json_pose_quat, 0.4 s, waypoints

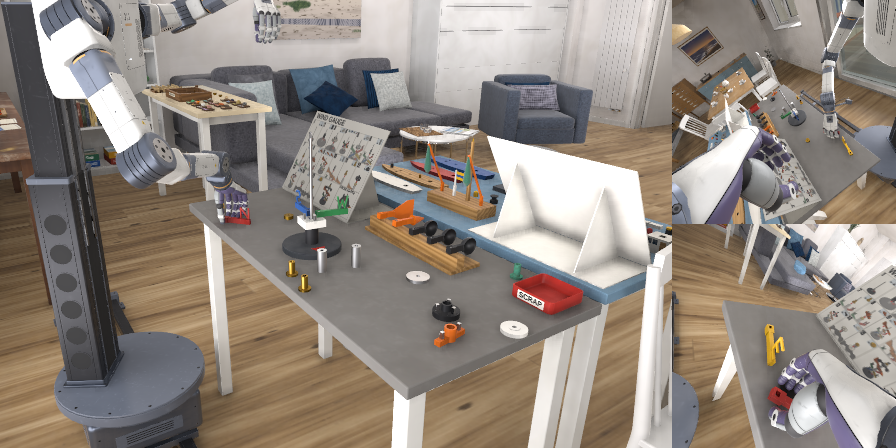R 327 59 16, -6 2 -100, 32 95 0, 33, tips 15 23 124, 21 71 125, 4 71 125, -12 71 122, -28 74 109. L 421 400 513, -13 -5 -99, -38 93 0, 28, tips 15 -25 124, 21 -69 125, 4 -69 125, -13 -69 122, -28 -71 109. Base. Camera 584 -1531 598, 4 93 -36, 100 -4 0
{"right": {"position": [0.327, 0.059, 0.016], "rotation": [0.034, -0.160, -0.987, -0.006], "gripper": 0.033, "thumb": [0.015, 0.023, 0.124], "index": [0.021, 0.071, 0.125], "middle": [0.004, 0.071, 0.125], "ring": [-0.012, 0.071, 0.122], "little": [-0.028, 0.074, 0.109]}, "left": {"position": [0.421, 0.400, 0.513], "rotation": [0.068, 0.192, -0.979, 0.013], "gripper": 0.028, "thumb": [0.015, -0.025, 0.124], "index": [0.021, -0.069, 0.125], "middle": [0.004, -0.069, 0.125], "ring": [-0.013, -0.069, 0.122], "little": [-0.028, -0.071, 0.109]}, "base": [0.000, 0.000, 0.000]}

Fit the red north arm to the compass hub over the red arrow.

{"right": {"rotation": [0.033, -0.156, -0.987, -0.006], "gripper": 0.018, "thumb": [0.015, 0.029, 0.124], "index": [0.021, 0.062, 0.125], "middle": [0.004, 0.062, 0.125], "ring": [-0.012, 0.061, 0.122], "little": [-0.028, 0.064, 0.109]}, "left": {"position": [0.421, 0.399, 0.513], "gripper": 0.029, "thumb": [0.014, -0.025, 0.125], "index": [0.021, -0.068, 0.125]}}
